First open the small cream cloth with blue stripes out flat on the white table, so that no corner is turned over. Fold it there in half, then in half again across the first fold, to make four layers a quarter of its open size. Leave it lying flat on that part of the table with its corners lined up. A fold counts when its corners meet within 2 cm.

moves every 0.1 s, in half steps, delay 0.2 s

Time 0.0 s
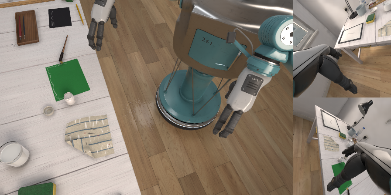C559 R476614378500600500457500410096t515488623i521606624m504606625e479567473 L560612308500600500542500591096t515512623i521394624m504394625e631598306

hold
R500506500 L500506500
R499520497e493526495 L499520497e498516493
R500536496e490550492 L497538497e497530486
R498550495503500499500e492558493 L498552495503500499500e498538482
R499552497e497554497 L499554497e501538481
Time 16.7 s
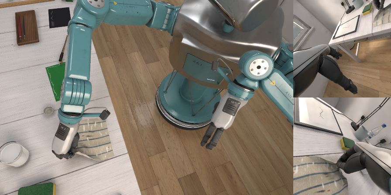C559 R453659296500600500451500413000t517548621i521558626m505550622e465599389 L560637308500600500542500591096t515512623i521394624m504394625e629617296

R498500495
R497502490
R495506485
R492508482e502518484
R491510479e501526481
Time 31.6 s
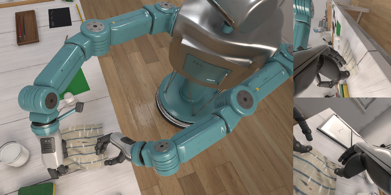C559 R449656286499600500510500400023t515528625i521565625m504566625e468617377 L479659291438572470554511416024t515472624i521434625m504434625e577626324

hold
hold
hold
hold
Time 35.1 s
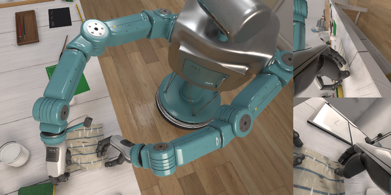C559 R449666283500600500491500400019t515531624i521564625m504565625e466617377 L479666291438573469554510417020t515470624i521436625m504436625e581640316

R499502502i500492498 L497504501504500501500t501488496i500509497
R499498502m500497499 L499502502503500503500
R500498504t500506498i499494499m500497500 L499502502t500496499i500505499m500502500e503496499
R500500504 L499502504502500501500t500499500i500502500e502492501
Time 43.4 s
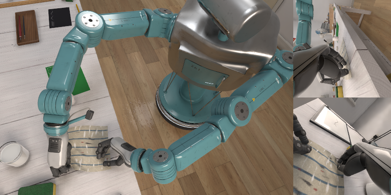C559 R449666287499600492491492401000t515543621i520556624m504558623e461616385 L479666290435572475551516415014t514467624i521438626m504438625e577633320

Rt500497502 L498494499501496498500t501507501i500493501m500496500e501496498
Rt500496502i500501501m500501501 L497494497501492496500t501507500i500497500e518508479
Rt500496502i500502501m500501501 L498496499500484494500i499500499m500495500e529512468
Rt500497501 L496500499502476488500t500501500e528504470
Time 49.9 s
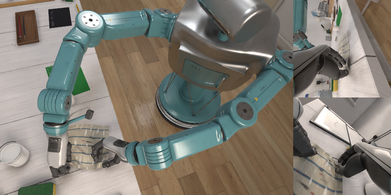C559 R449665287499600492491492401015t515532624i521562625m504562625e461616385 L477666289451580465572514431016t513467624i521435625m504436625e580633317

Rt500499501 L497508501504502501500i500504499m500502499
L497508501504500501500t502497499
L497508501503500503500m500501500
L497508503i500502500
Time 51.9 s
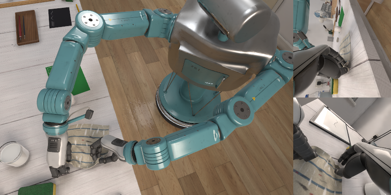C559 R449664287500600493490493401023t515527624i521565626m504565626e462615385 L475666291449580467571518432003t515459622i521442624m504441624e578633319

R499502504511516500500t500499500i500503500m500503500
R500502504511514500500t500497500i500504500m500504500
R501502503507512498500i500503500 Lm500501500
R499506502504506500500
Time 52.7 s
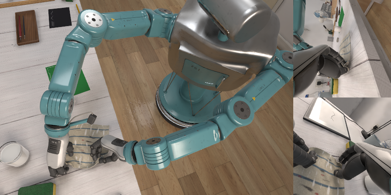C559 R449666289500600502477502403032t515523624i521570625m504570625e464613382 L475666291449580468571518432002t515459622i521442624m504441624e578633319

Rt500502500i500499500m500499500
R499508502t500505500 Lm500501500
R500508504t501505499i500498500
R502508507t501505499i500497500m500498500 Li500502500
R502508507503500499500 Lt500499500
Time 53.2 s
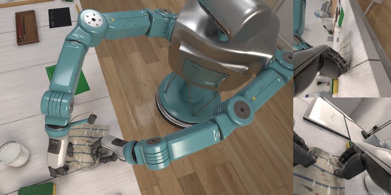C559 R449666289500600502477502403028t515526624i521570625m504569625e464613383 L475666291449579467571518432001t515458622i521442624m504442624e578633319

R502508507t500502500
R500508506t500502500i500497500m500499500
Lm500501500
Rt500502500i500496500m500498500 L501504498500500500500t500498499
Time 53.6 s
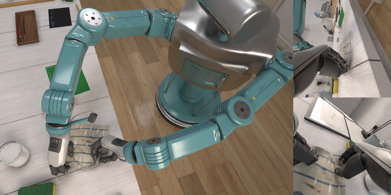C559 R449666290501600502477502403023t516530624i521569625m504567625e463612384 L475666291449579468571518432000t515458622i521443624m504442624e578633319

Ri500496499
Rt500502500i500495499 Li500502499
Rt500502500m500498500
hold
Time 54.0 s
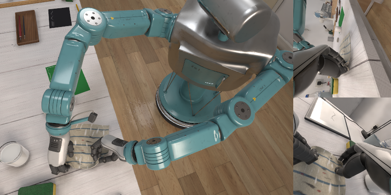C559 R449666290501600502477502403020t516531624i521567625m504566625e463612384 L475666291449579468571518432000t515457622i521443624m505443624e579634318

R501508503t500504499i500496499m500497499
R500508504t500504499
R500508506i500496499
R500506506500500500500
R500506506
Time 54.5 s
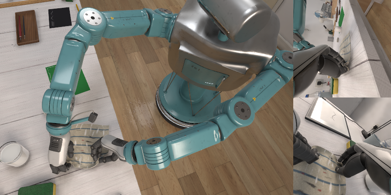C559 R449666290501600502477502403012t516535623i521563624m504563624e463612385 L475666291449579468571518432000t515457622i521443624m505443624e579634318

R500506506500500500500t500501500m500499500
R500506506
R502506507497500501500
R502506507i500499500m500499500
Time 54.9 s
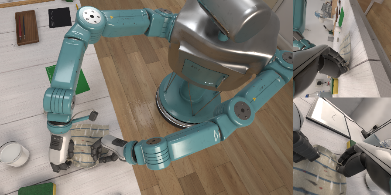C559 R450666291501600501477501403009t516537622i521561624m504562624e462612386 L475666291449579468571518432000t515457622i521443624m505443624e579634318

R500504506
Ri500499500
R499504504t499500500i500499500
Rm500499500
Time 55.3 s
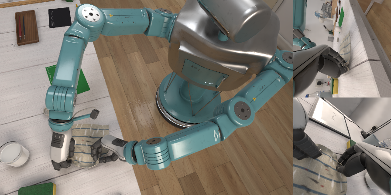C559 R450666292500600500477500403007t516539622i521561624m504561624e461612388 L475666291449579468571518432000t515457622i521443624m505443624e579634318

R499502502
Ri500499500
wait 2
Ri500499500
hold
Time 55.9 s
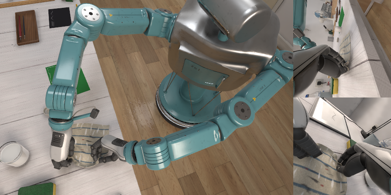C559 R450666293500600500477500403006t515539622i521559624m504560624e461612388 L475666291449579468571518432000t515457622i521443624m505443624e579634318

hold
Rt501503499i499497499m500498500 Lt501496499i500504499m500501500
Rt501504499 Lt501495499i500505499
Rt501504499i500497499
Ri500498500m500499500 Lm500501500
Rt500502500i500498500m500499500 Lt501495498i500505498m500502499
Li500506498
Rt500503500i500498500m500498500
Rt500503499i500497499 Lm500501500
Rt500504499m500498500
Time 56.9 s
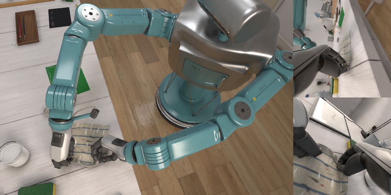C559 R450666293500600500477500403000t516543622i521556624m504556624e461612388 L475666291448579468571518432000t516457622i521443624m504445624e579634318

Ri500496499
hold
R500500500t500504499m500499500 L500502500
R500498500
R499494502502498501500m500498500 L501498503498500499500
R499490504t500505499i500495499 L500494504497500501500
R498488506500496500500t500505498m500498499 L500490506497502501500t500496499i499504499
R499486508498496499500 L499490508496502500500t500499500i499502499m500499500
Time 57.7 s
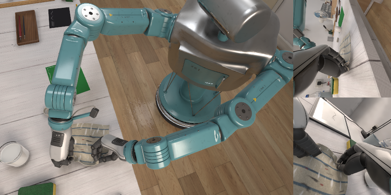C559 R450665293500600501478501403000t516543622i521556624m504555624e461611388 L475665291448579467571518432000t516457622i522443624m505446624e580634317

R499484508498494499500t500506498i499495498m500498499 L499488508493502502500t500501501i499501500m500498501
R498482510498494499500i499495498 L500488511493504502500
R496482511497492501500 L500488513493506502500i500502500
R496482516496490500500 L499490515493506502500t500499500
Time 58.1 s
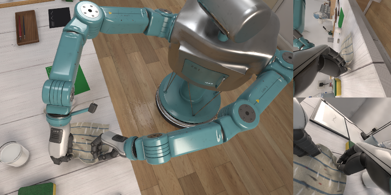C559 R449662295500600500481500402000t515543622i521555624m504555624e460610391 L475663293447577465569515430000t515458623i521443625m504444624e582633315

R496484516494490500500 L500490517493506502500m500501500
R496484518494490500500 L499490519493508502500i500502499e510490491
R495484519496490500500 L499490519492508504500t500498499e509490493
R495486519496490500500 L499494519492508504500e508494495
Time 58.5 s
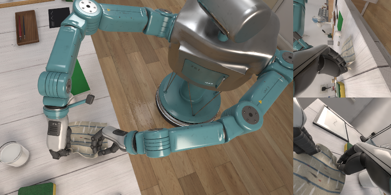C559 R449658298500600495489495401000t515543622i521555624m504555624e458611396 L475660297444574463566512425000t515458623i521444625m504444625e584632313

R498488518494490500500 L499494519493508502500e506498496
R496494518494490500500 L501498515494508500500
R496496518494492500500 L500498513496506500500
R496496516494492500500 L500496513496506500500
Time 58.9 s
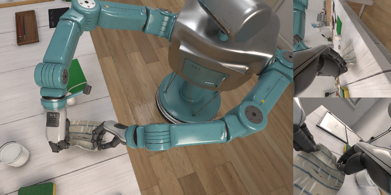C559 R448656302500600491496491400000t515543622i521555624m504555624e456612402 L475659300441572462561509421000t515458623i521444625m504445625e585631312

R500500513496494500500 L500498511496504500500
R500502506498496499500 L500500506497504501500
R499500504498498499500 L499500502
L499500502
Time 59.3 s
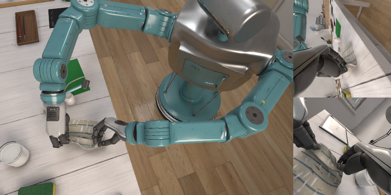C559 R447655305500599488501488401000t515543622i521555624m504554624e455613406 L474659302439570462558507419000t515458623i521444625m504445625e585631312

hold
R500500500
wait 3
R499500502
R499502504498498499500 L499500502500502500500
R495502507 L499502504
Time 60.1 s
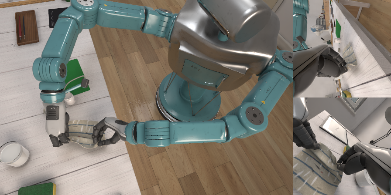C559 R447655305500599487501487401000t515543622i521555624m504554624e455614406 L474658303439570463558507419000t515458623i521444625m504445625e585631312

R495502509497496501500 L498504506498502499500
R494504511496496500500 L497506508498504499500e497494503
R493506512496496500500 L497504509498504499500e497492503
R493508514496494499500 L497504509497504501500e497496503
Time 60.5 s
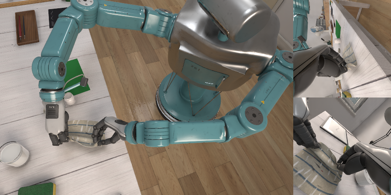C559 R446655306500599485503485401000t515543622i521555624m504554624e454615408 L474659304439570463557506418000t515458623i521444625m504445625e585631312

R494508515496492499500 L496506511497506501500e497502503
R493510514494492500500 L497508514497506501500
R492512516494494500500 L497510514497504501500
R494510517496494499500 L497506514496504500500
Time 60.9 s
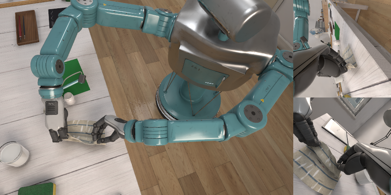C559 R445657309502598482508482402000t515543622i521555624m504554624e453618412 L473660306437569464554505416000t515458623i521444625m504445625e584631313

R494508517496492499500 L497506514496506500500
R493510514496492500500 L497508514497506501500
R494510515494492500500 L497508514497504501500
R497510514494492498500 L500506513497504501500
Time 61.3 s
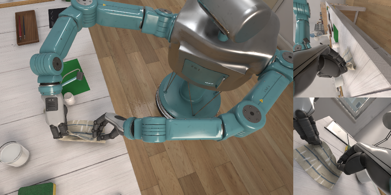C559 R444659312503598479513478403000t515543622i521555624m504554624e452621416 L473662309435568465550503414000t515458623i521444625m504445625e584632313

R495512513496494499500 L498506510498504499500
R496510511498496499500 L499506508498504499500
R498508510498496499500 L498506510
R501508509 L499506508498502499500
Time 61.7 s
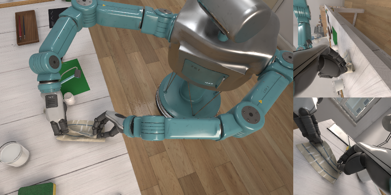C559 R443661315504597476517475405000t515543622i521555624m504554624e452623419 L472663311434567465548502412000t515458623i521444625m504445625e584632313

R502506507500498500500 L498504506
R500504504 L498502506
R499502502
hold
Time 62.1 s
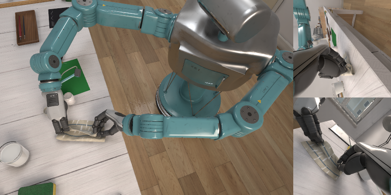C559 R443663317505597475519474405000t515543622i521555624m504554624e452624420 L472664313434567466547501412000t515458623i521444625m504445625e583633313

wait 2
L499500502
L499500504t501501500i500501500m500499500
L496500505t500508501i500495500m500494500
L496498505i500497501m500496501
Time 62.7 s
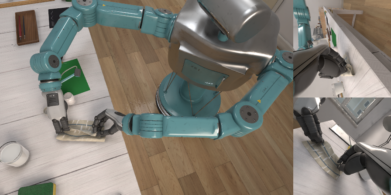C559 R443663317505597475519475405000t515543622i521555624m504554624e452624420 L472664313434567466547501412000t515458623i521444625m504445625e583633314

L498498506t500512501i500492501m500491501
L497500508t500505501i500497501m500497501
L497500508t500508501i500493500m500493500
L498500506t500511500i500490500m500490500
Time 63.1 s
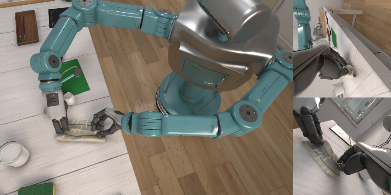C559 R443663317505597475519475405000t515543622i521555624m504554624e452624420 L471664314434567466547501412015t515467624i521438626m504438626e583632314

Lt500511500i500489500m500489500
L499500502
hold
hold
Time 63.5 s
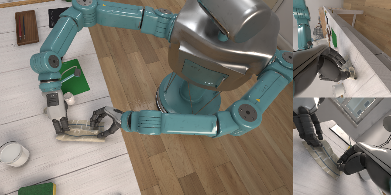C559 R443663317505597475519474405000t515543622i521555624m504554624e452624420 L471664315434567466547501412036t515478624i521428626m504427626e582632314

L500496494502500501500
L500494487508500503500
L499494485511500504500
L500496483511500506500
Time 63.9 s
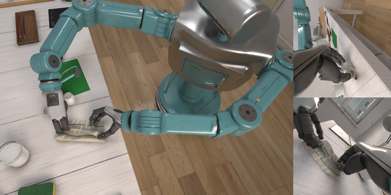C559 R443663317505597475519474405000t515543622i521555624m504554624e452624420 L471663315433567466547502412040t515480625i521426626m504425626e582633314

L502496484511500506500
L502498484512500507500e505508498
L500502487511500506500e503506497
L501502492509498505500e503506497
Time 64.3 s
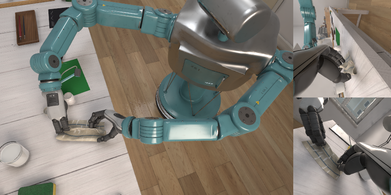C559 R443663317505597475519475405000t515543622i521555624m504554624e452624420 L471662312431567472546512412040t515480625i521426626m504425626e583636314

Le503504497
L501500498
hold
hold
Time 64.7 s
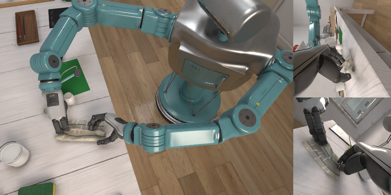C559 R443663317505597475519474405000t515543622i521555624m504554624e452624420 L471662310429566475546518413040t515480625i521426626m504425626e583636314

hold
L499500502
L499500504
L500500506
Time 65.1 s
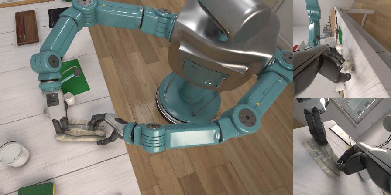C559 R443663317505597475519475405000t515543622i521555624m504554624e452624420 L471663310429566475547517413040t515480625i521426626m504425626e583636314

L499500508
L500500511
L501500515
L501500515
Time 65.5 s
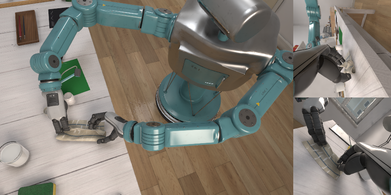C559 R443663317505597475519474405000t515543622i521555624m504554624e452624420 L471663312429566475547517413040t515480625i521426626m504425626e584636313

L498502516
L498504518
L499504519
L499502519
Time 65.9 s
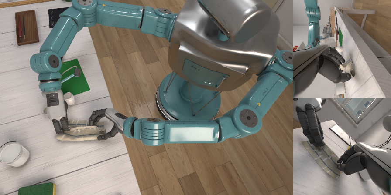C559 R443663317505597475519474405000t515543622i521555624m504554624e452624420 L470663316429566475547517413040t515480625i521426626m504425626e584636313

L499502519
L499502519
L499502519
L499502519
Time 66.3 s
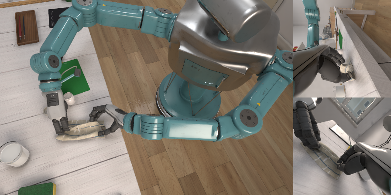C559 R443663317505597475519474405000t515543622i521555624m504554624e452624420 L470664319429566475547517413040t515480625i521426626m504425626e585636312

L498500518
L498502518
L498502516e497492501
L499500515e500492500
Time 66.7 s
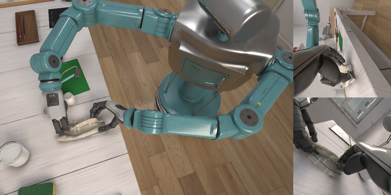C559 R443663317505597475519474405000t515543622i521555624m504554624e452624420 L470664324429566475547517413040t515480625i521426626m504425626e585635312

L499500515e500494500
L500502513e500496500
L500500511e500496500
L500500506e500498500
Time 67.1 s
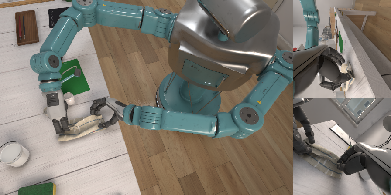C559 R443663317505597475519475405000t515543622i521555624m504554624e452624420 L470664327429566475547517413040t515480625i521426626m504425626e584634312

L499500504e499500502
Le499500502
hold
hold
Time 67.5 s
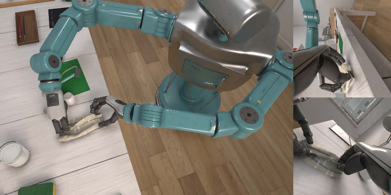C559 R443663317505597475519474405000t515543622i521555624m504554624e452624420 L470664328429566475547517413040t515480625i521426626m504425626e584633313

hold
hold
hold
hold
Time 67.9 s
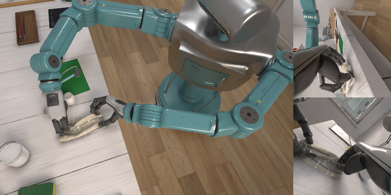C559 R443663317505597475519474405000t515543622i521555624m504554624e452624420 L470664328429566475547517413040t515480625i521426626m504425626e584633313

L501498498
L502494494
L503490492
L503486492
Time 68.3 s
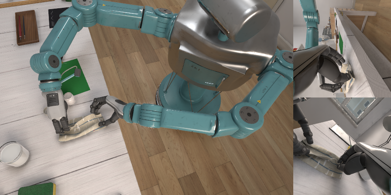C559 R443663317505597475519474405000t515543622i521555624m504554624e452624420 L470664327429566475547517413040t515480625i521426626m504425626e584633313

L502482494
L501480496
L500484500
L500490500
